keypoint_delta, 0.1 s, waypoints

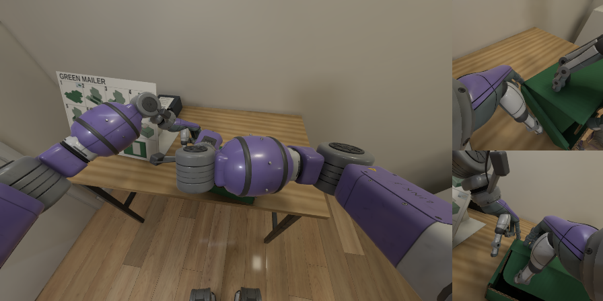R -70 375 308, -16 94 31, 28 -26 92, 59, tips 13 -11 122, 21 64 126, 4 64 125, -13 64 121. L -104 429 364, 29 84 -46, -59 -22 -78, 72, tips 15 12 123, 15 -106 123, 7 -43 74, -10 -40 66. Base. Head 0 50. Camera 1308, 0 76 64, 100 0 0

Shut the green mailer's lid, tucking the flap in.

R499504497505499510502497501t499502501i500500500m501497499r500500500 L500500498505502505498500500t500500500i499503501m500500500r500500500 B500500500 E503500
